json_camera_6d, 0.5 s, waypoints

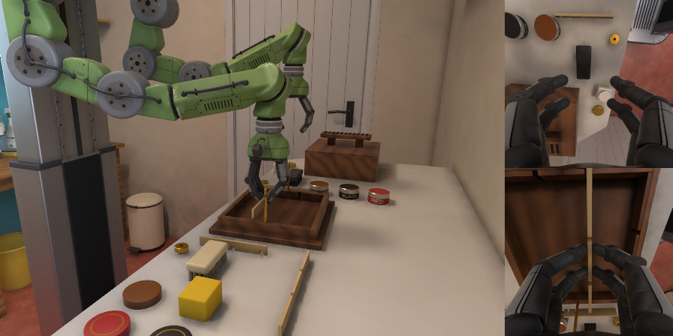R 36 64 826, 0 97 26, -95 -9 30, 0, tips 19 -7 146, 18 10 146, -18 9 147, -18 -7 146. L 121 -125 1076, 0 97 26, -95 -9 30, 55, tips 18 36 147, 18 -36 146, -18 -36 146, -18 35 147. Base. Camera 333, 0 -97 -26
{"right": {"position": [0.036, 0.064, 0.826], "rotation": [-0.316, 0.246, -0.916, -0.949, -0.086, 0.304], "gripper": 0.000, "thumb": [0.019, -0.007, 0.146], "index": [0.018, 0.010, 0.146], "middle": [-0.018, 0.009, 0.147], "ring": [-0.018, -0.007, 0.146]}, "left": {"position": [0.121, -0.125, 1.076], "rotation": [-0.315, 0.248, -0.916, -0.949, -0.085, 0.304], "gripper": 0.055, "thumb": [0.018, 0.036, 0.147], "index": [0.018, -0.036, 0.146], "middle": [-0.018, -0.036, 0.146], "ring": [-0.018, 0.035, 0.147]}, "base": [0.000, 0.000, 0.000]}

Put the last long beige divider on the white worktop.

{"right": {"position": [0.037, -0.016, 0.795], "rotation": [-0.317, 0.247, -0.916, -0.948, -0.086, 0.305], "gripper": 0.000, "thumb": [0.019, 0.003, 0.142], "index": [0.018, -0.002, 0.141], "middle": [-0.018, -0.005, 0.140], "ring": [-0.018, 0.006, 0.141]}, "left": {"position": [0.121, -0.125, 1.076], "rotation": [-0.316, 0.248, -0.916, -0.949, -0.084, 0.304], "gripper": 0.056, "thumb": [0.018, 0.036, 0.147], "index": [0.018, -0.036, 0.146], "middle": [-0.018, -0.035, 0.146], "ring": [-0.018, 0.036, 0.147]}, "base": [0.000, 0.000, 0.000]}
